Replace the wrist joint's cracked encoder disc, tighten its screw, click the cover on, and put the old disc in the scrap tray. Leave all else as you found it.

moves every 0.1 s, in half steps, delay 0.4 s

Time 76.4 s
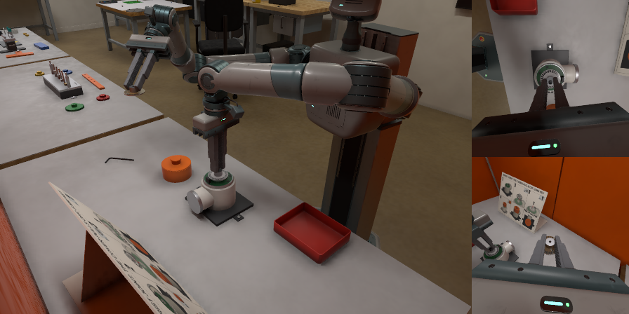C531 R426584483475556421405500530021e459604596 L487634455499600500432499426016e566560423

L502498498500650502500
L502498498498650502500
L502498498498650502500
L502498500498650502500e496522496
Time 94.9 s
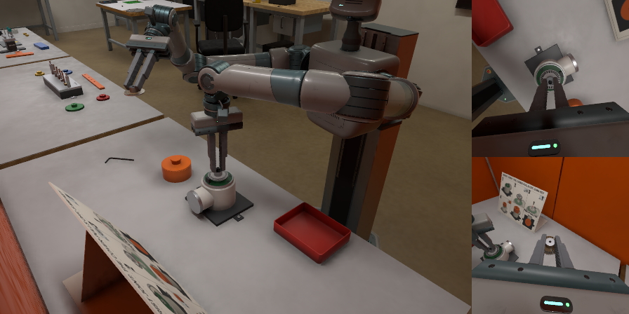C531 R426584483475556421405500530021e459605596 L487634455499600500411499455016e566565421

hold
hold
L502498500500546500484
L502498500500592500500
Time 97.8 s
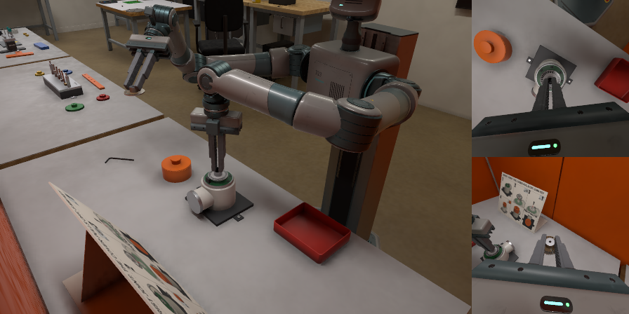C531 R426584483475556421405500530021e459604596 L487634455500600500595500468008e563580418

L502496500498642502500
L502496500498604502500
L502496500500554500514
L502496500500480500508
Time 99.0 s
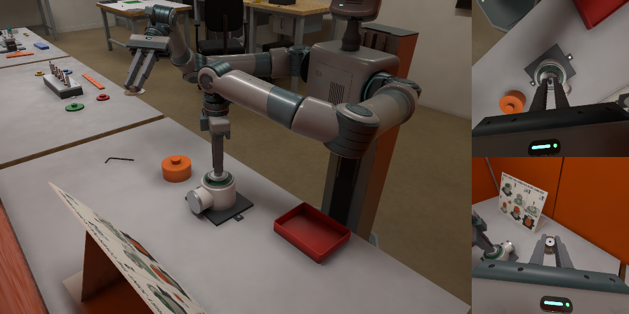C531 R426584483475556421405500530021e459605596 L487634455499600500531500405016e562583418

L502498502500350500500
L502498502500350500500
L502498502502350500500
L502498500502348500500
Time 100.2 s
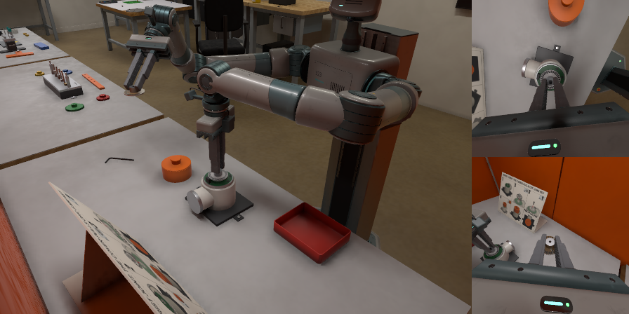C531 R426584483475556421405500530021e459605596 L487634455500600500534500594016e564575419

L502496502500350500500
L502498502500350500500
L502496500500348500500
L502498500502348500500
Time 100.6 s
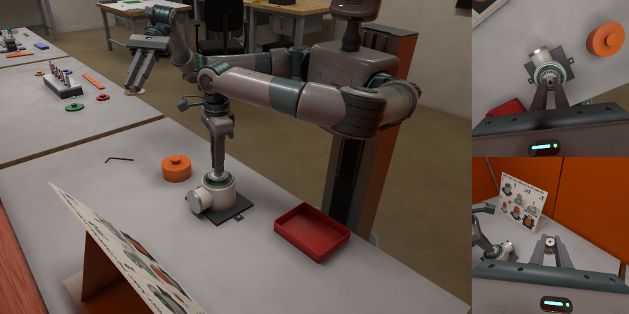C531 R426584483475556421405500530021e459605596 L487634455500600501454499589016e564573419

L504498500502350500500
L502498500500350500500
L504498500500358500500e498474512
L502498502500396500500
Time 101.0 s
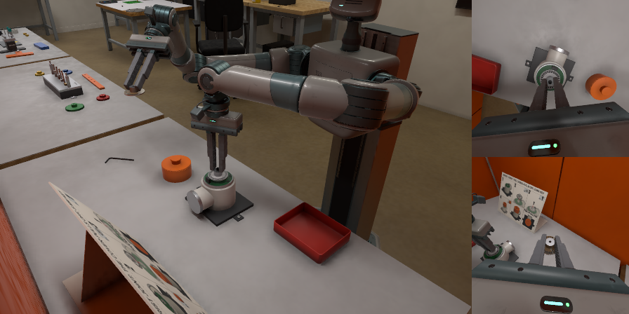C531 R426584483475556421405500530021e459605596 L487634455499600500403499526016e565569420

L502498502500440500500
hold
hold
hold
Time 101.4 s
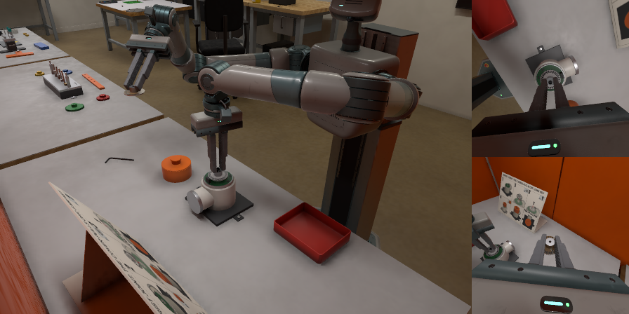C531 R426584483475556421405500530021e459605596 L487634455499600500415499447016e566565421

hold
L502496500500542500484
L502496500500586500500
L502498500500622500500
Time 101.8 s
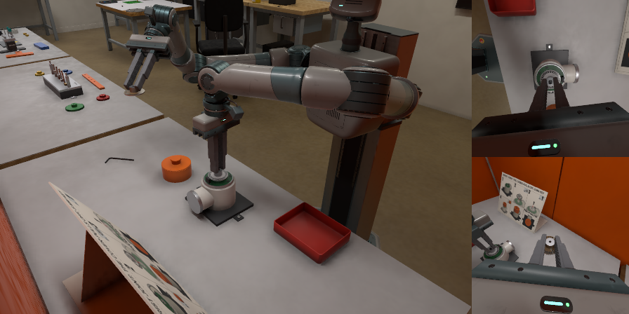C531 R426584483475556421405500530021e459605596 L487634455499600500432499427016e566563422

L502498500500636500500
L502498500500640502500
L502498500500640502500
L502498500500640502500e494522496
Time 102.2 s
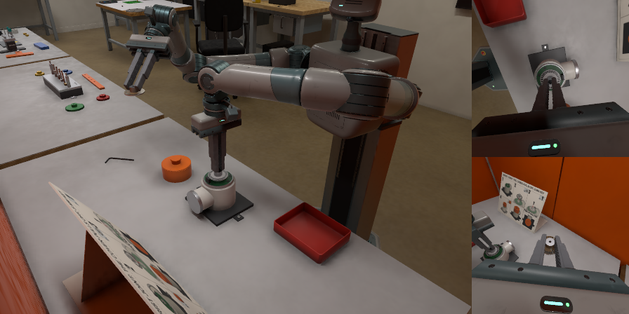C531 R426584483475556421405500530021e459605596 L487634455499600500415500447009e566564421

L502498500500642502500
L502498500500642502500
L502498500500642502500
L502498500500642502500
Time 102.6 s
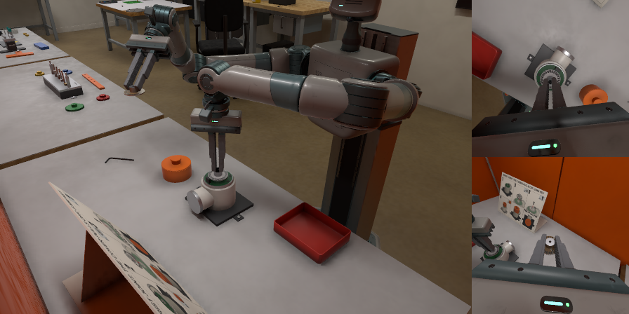C531 R426584483475556421405500530021e459605596 L487634455500600501402500520009e565569420

L502498500500642502500
L502498500500642502500
L502498500500642502500e492516500
L502498500500642502500
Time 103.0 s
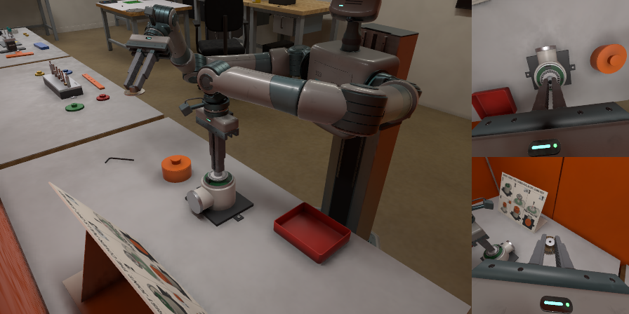C531 R426584483475556421405500530021e459605596 L487634455500600501445499583009e565572419

L502498500498642502500
L502498500498642502500
L502498500498642502500
L502498500500642500500
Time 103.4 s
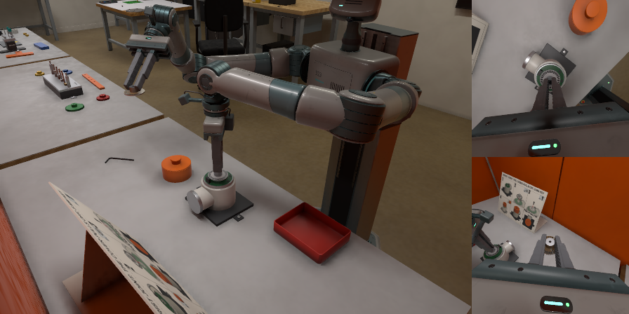C531 R426584483475556421405500530021e459605596 L487634455500600501520499598009e564575419

L502498500500642500500
L502498500498642500500
L502498502498634502500e494510502
L502498502500598502500
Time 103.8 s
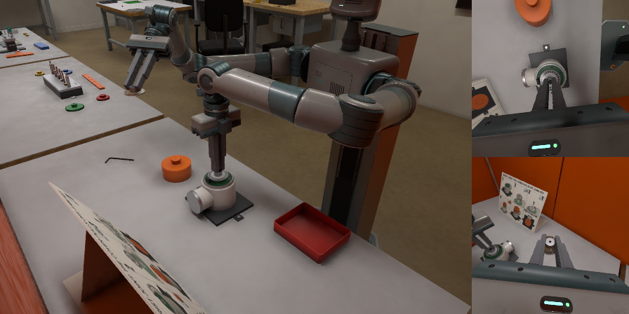C531 R426584483475556421405500530021e459605596 L487634455500600500583500556009e563577418

L502498502500558500500
hold
hold
hold
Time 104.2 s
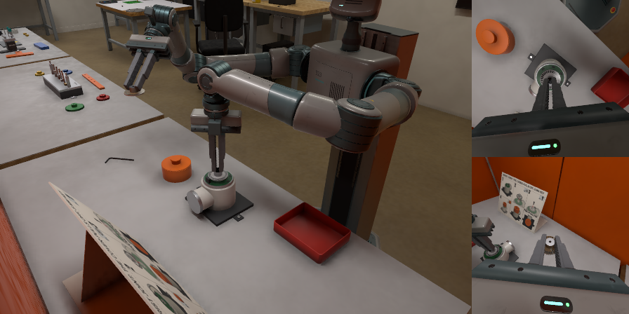C531 R426584483475556421405500530021e459605596 L487634455500600500599500484008e563580418

hold
L504498502500500500518
hold
hold
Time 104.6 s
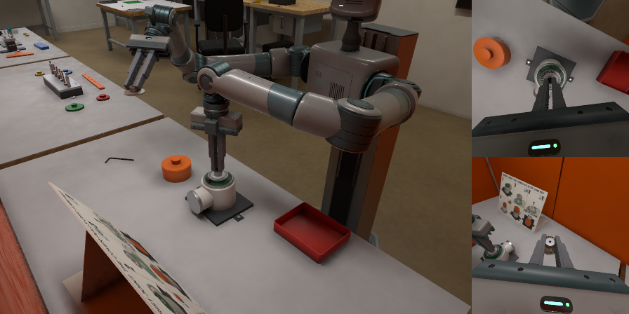C531 R426584483475556421405500530021e459605596 L487634455500600500595500468008e563580418

hold
L502496500
L502486500
L502476500500500500504
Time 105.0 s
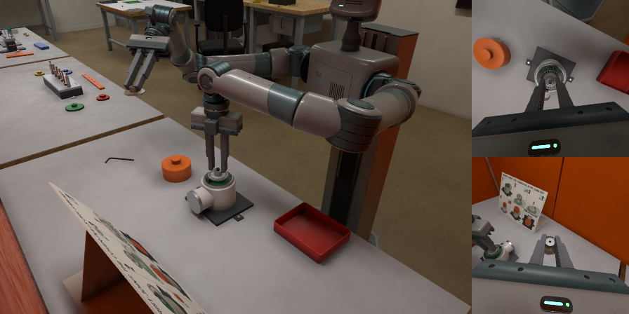C531 R426584483475556421405500530021e459605596 L487634455500600500595500468026e563580418

L502468502
L502468502500494500500
L502474502500462500500
L502484500500426500500
L502492500500398500500
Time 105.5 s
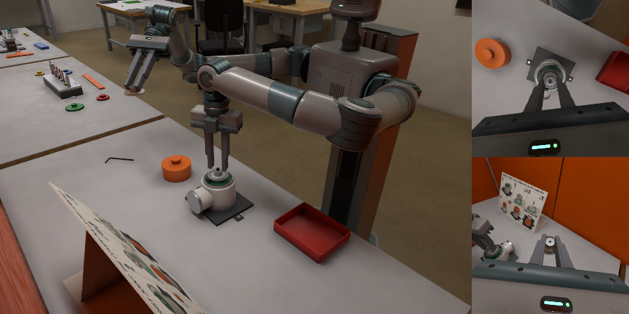C531 R426584483475556421405500530021e459605596 L487632455500600500595500468030e563579418

L502496500500384500500
L502498502500380500500
L500498502500384500500
L486498502500414500500
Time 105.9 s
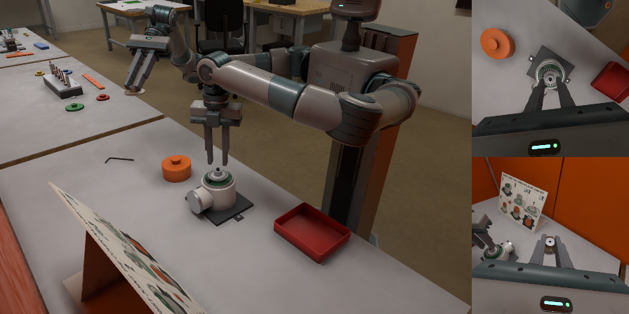C531 R426584483475556421405500530021e459605596 L487629455500600500600500491030e563577419

L468498503500448500500
L440500508500468500500
L418502511500470500500
L416504511500464502500
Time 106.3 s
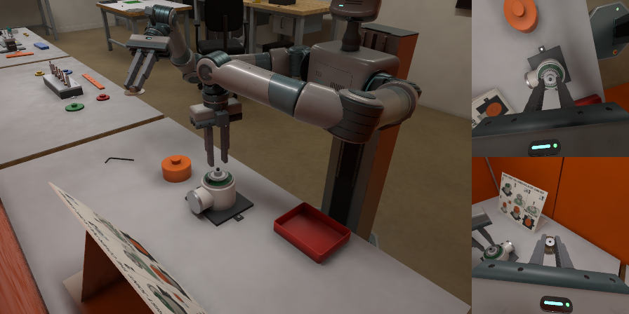C531 R426584483475556421405500530021e459605596 L487629455500600500589500546030e563575420

L428504508498456502500
L446504506498454502500e455496545
L458504505498452502500
L468504505500452502500
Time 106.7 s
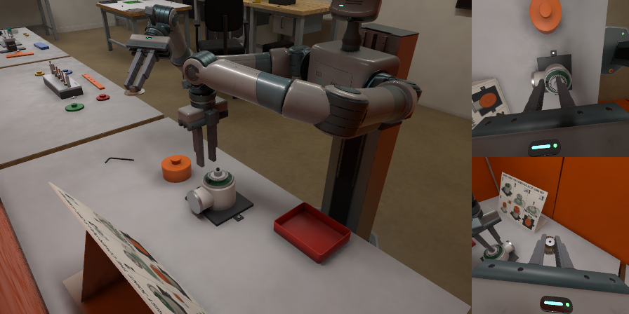C531 R426584483475556421405500530021e459605596 L477629456501600501572499569030e557575425

L474506505500452502500
L478506501500450502500
L482506501500450502500
L484506502500452500500
